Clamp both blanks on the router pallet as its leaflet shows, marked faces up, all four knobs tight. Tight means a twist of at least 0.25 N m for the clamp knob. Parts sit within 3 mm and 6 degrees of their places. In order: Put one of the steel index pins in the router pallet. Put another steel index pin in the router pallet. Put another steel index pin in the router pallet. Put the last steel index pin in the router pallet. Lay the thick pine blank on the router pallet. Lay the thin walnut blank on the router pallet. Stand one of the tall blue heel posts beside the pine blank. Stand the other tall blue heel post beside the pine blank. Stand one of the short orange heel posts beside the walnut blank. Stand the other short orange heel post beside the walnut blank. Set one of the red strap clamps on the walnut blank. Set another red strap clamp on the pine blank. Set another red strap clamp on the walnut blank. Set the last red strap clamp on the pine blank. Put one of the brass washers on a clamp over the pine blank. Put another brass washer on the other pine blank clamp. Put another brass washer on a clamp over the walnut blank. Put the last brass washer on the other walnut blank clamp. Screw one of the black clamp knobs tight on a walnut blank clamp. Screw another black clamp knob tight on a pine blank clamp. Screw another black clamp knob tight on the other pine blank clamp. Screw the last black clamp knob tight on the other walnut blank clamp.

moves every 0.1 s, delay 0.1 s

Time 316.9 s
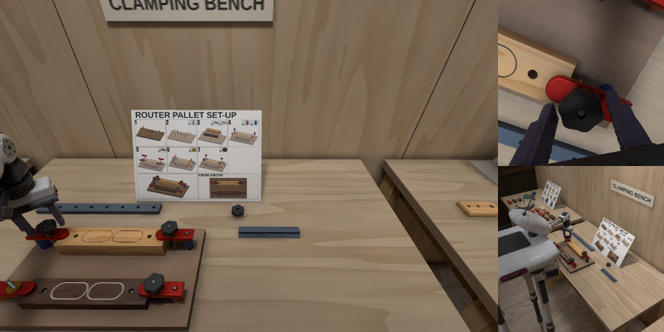C537 R375624346500600500420500440050e413572263 E500537

R500500500500458500500
R500500500500448500500
R500500500500446500500
R500499500501446500500
R500499500501447500500
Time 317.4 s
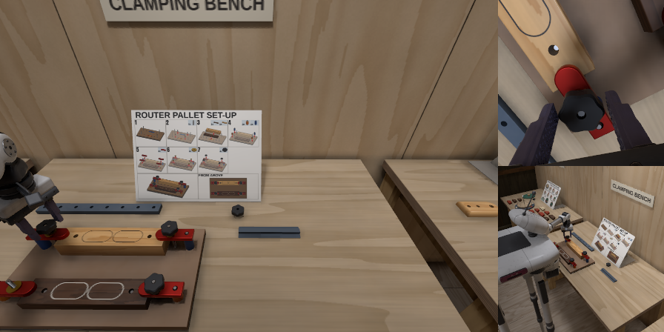C537 R375625346500600500480500402050e413571264 E500537

R500500500500447499500
R500500501500446499500
R500500500500446500500
R500500500501447500500
R500500500501447500500
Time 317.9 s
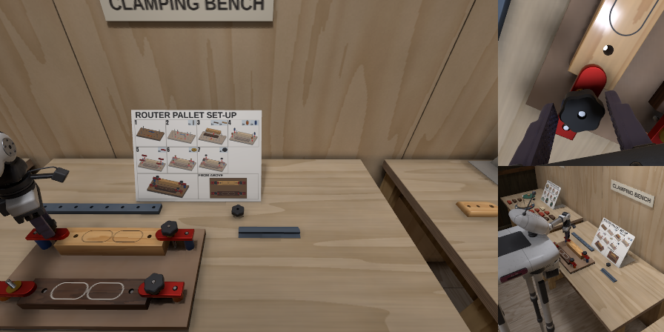C537 R375624346500600500578500438050e414569263 E500537

R500500500500446500500
R500500500500446499500
R500500500500446499500e500502501
R500500500500446500500
R500500500500447500500
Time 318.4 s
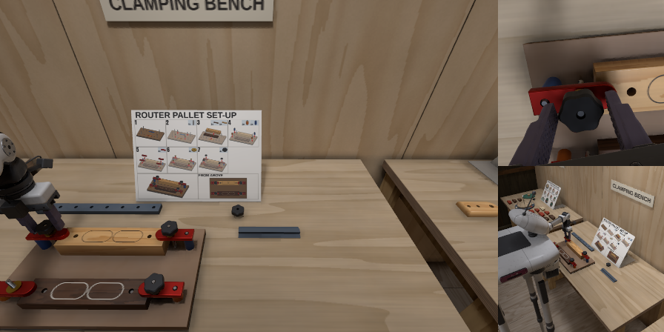C537 R375624346501600500597500523050e414569264 E500537

R500500500500447500500
R500500500500446500500
R500500500500446500500
R500500500501446500500
R500500500501447500500
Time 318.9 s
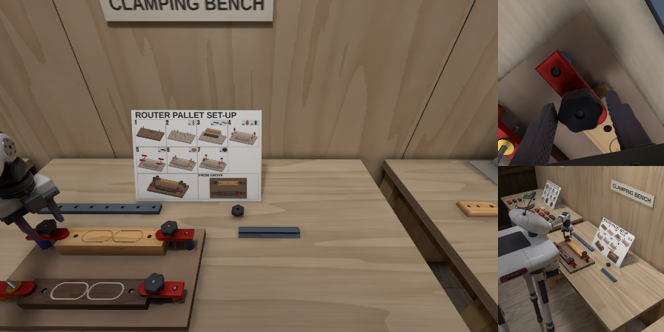C537 R375624346500600500532500595050e414567264 E500537

R500500499500447500500
R500500500500446500500
R500500501500446499500
R500500500500447499500
R500500500500450500500
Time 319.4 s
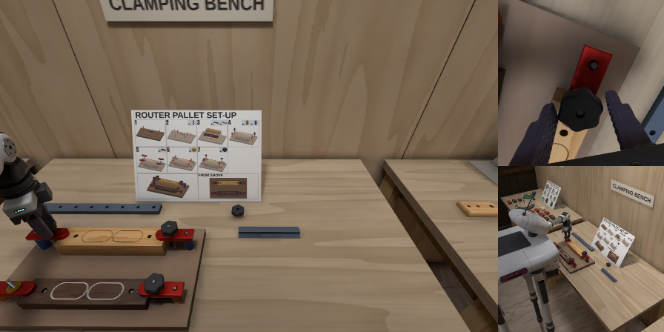C537 R375624346500600500430500571050e415564264 E500537

R500500500500468500500
hold
R500500500
hold
R500500500500500500460
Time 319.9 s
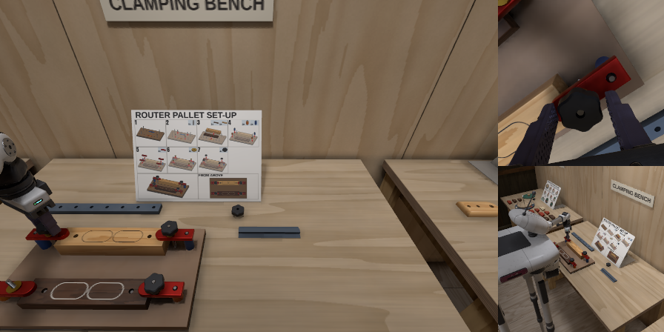C537 R375624346500600500408500540050e415563264 E500537

R500500500500500500460
R500500500500500500460
R500500500500500500460
R500500500500504500500
R500500500500523500500
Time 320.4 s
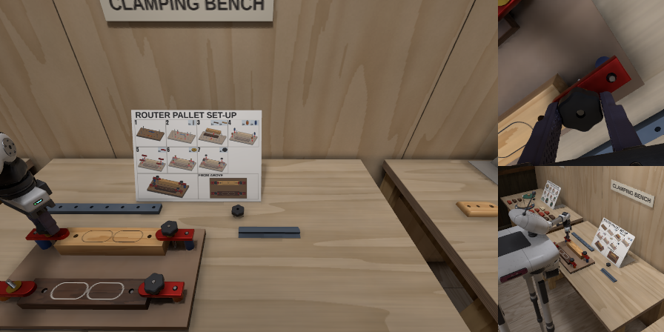C537 R375624346500600500409500540040e415563264 E500537

R500500500500543500500
R500500500500552501500
R500500500500553501500
R500500500500554500500
R500500500500554501500
